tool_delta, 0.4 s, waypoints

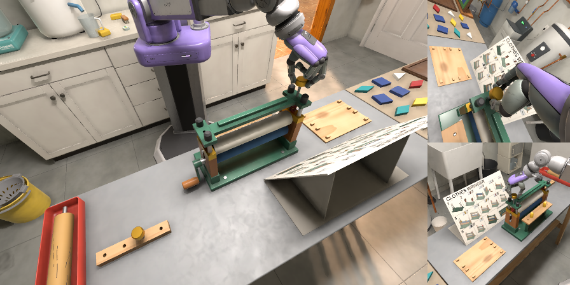R 222 310 473, 0 100 2, 88 1 -47, 24, tips 14 26 122, 24 65 123, 7 65 123, -8 28 65, -17 31 56. Base. Camera 586, -6 76 65, 100 7 0

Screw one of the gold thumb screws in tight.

R498499502499500538485t506527490i496484495m499486494r500500499l500500501
